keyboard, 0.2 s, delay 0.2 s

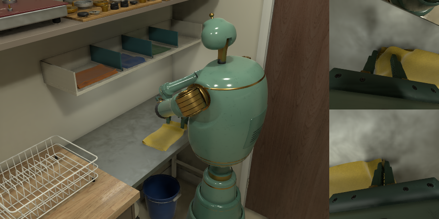R 15 1038 1758, 6 100 -7, 52 3 85, 4. L 109 1034 1704, -9 99 5, -52 0 -85, 34. Base. Camera 1919, 0 48 88, 100 1 0

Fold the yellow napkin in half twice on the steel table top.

R> x2 L> d3 w6 z17
